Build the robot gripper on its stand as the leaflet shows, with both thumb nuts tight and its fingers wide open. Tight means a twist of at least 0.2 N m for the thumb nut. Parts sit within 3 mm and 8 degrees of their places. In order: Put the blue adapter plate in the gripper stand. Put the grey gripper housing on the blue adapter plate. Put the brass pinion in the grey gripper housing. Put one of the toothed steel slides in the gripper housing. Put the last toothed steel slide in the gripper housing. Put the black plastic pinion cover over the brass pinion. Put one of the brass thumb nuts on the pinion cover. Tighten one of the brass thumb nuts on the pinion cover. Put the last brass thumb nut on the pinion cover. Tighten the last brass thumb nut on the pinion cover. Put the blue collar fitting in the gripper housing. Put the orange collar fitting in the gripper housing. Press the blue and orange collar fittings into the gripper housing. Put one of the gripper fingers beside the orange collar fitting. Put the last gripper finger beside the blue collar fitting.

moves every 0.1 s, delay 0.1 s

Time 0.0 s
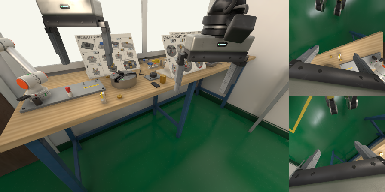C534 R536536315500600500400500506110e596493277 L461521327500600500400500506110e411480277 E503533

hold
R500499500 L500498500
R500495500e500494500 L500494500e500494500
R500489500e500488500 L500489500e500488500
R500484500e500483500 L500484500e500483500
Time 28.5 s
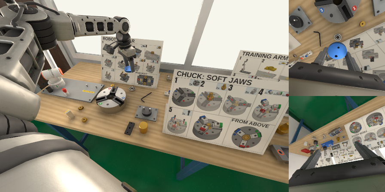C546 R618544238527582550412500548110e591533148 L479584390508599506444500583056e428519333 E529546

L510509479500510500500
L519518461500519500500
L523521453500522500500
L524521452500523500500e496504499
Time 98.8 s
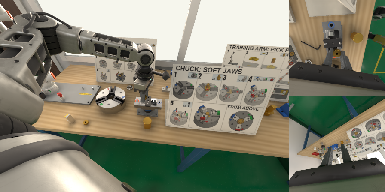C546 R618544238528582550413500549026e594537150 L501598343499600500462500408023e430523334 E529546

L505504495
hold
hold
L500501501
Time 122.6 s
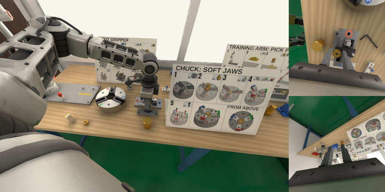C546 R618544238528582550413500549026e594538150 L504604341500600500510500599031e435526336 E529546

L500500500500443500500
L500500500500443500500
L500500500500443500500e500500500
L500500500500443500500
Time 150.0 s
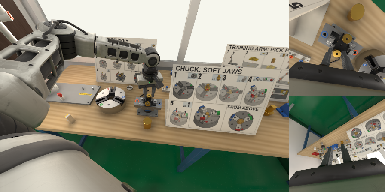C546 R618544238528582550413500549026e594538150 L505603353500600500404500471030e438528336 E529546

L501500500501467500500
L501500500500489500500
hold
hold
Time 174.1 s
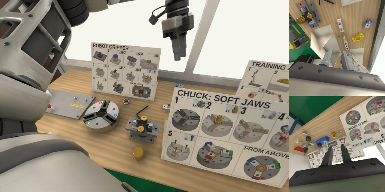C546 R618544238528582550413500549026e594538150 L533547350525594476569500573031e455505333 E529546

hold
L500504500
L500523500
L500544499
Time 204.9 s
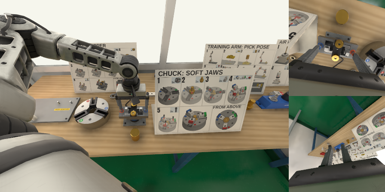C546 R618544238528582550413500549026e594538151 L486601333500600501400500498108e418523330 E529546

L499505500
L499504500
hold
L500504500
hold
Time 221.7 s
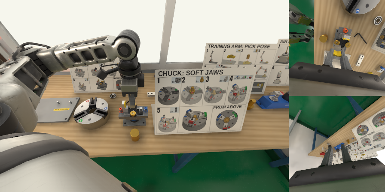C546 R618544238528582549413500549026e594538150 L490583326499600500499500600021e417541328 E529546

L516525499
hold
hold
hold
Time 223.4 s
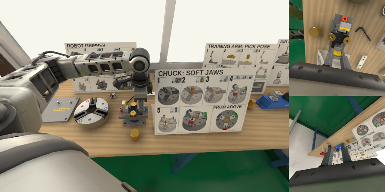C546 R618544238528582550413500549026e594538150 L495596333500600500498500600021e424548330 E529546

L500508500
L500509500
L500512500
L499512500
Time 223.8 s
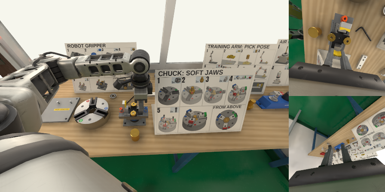C546 R618544238528582550413500549026e594538151 L495597333500600500498499600021e424548330 E529546

hold
L499506500
L499502500
L500501501
L501500500
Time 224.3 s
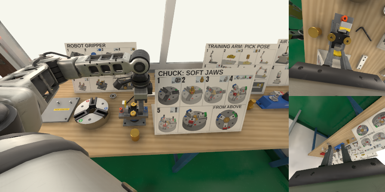C546 R618544238528582550413500549026e594538150 L495597333500600500498500600021e424548330 E529546

hold
hold
L501499500
L500498500
hold
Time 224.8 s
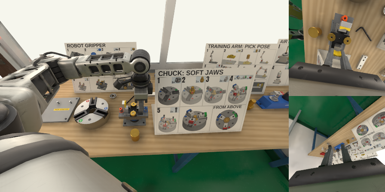C546 R618544238528582550413500549026e594538150 L496597332499600500498500600021e424548330 E529546

hold
L500499500500500500529
L500500501
hold
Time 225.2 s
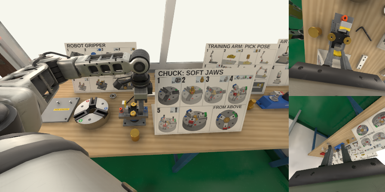C546 R618544238528582550413500549026e594538150 L496597332500600500498500600030e424548330 E529546

L500500500
L500497499
L500491499
L498472497
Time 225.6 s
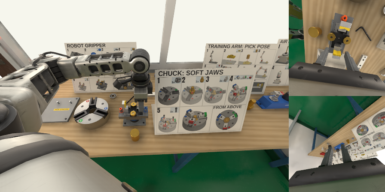C546 R618544238528582550413500549026e594538150 L496596333500600500498500600050e424548330 E529546

L496453493
L493446486e497474504
L490450482e494464502
Re500500500 L493470488e495474501
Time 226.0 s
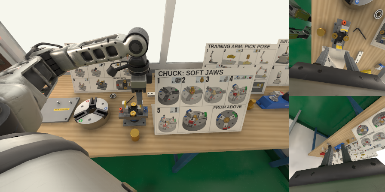C546 R618544238528582550413500549026e594538150 L494578329500600500498500600050e423541331 E529546

L498491496
hold
hold
hold
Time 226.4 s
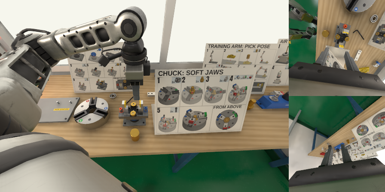C546 R618544238528582549413500549026e594537150 L492570326500600500498500600050e422534332 E529546

hold
hold
hold
hold
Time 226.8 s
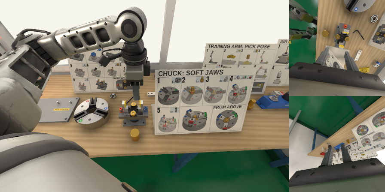C546 R618544238528582550413500549026e594537150 L492571326500600500498500600050e422534332 E529546

hold
hold
hold
hold
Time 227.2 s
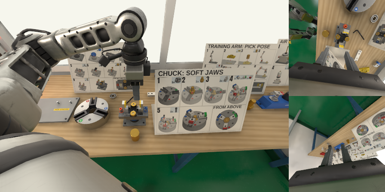C546 R618544238528582550413500549026e594538150 L492571326500600500498500600050e422534332 E529546

done
